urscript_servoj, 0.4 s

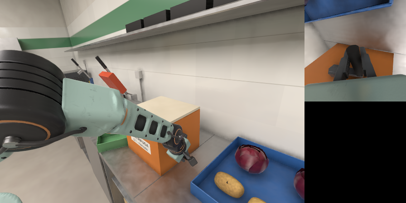R joints 47 58 42 91 -49 18 -77, 721 -172 99, 52 12 -84, -85 0 -53, 22. Torso joints 255. Camera 324 -502 562, 56 75 -35, 78 -62 -10
servoj([0.8181, 1.0165, 0.7408, 1.5823, -0.8626, 0.3182, -1.3403])
rq_move(185)
set_torso([0.255])

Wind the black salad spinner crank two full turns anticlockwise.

servoj([0.7193, 1.2103, 0.7366, 1.3229, -0.8655, 0.3955, -1.4091])
rq_move(255)
